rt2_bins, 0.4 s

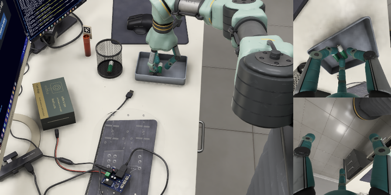R 519 -217 1037, 0 0 -100, 0 100 0, 142, tips 0 -82 147, 71 41 147, -71 41 147. L 565 415 770, 0 0 -100, 2 -100 0, 27, tips 0 22 146, 19 -11 147, -19 -11 146. Camera -431 359 1708, 67 6 -74, 12 -99 2

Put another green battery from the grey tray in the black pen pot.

0 128 128 128 128 128 128 0 128 128 128 128 128 128 128 128 128 128 128 122 128 129 130 205 128 128 128 128 128 128 128 128 128
